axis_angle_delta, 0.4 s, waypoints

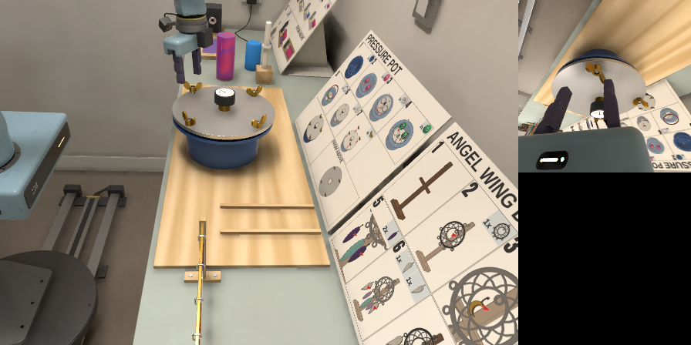R 519 137 172, 8 -4 -100, 53 85 0, 51. Base. Camera 565 -737 549, 11 79 -60, 99 -8 8

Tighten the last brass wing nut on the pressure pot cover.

position: -0.3 -0.1 -0.8; rotation: 0.29 0.53 0.80 8.1
base: 0.0 0.0 0.0
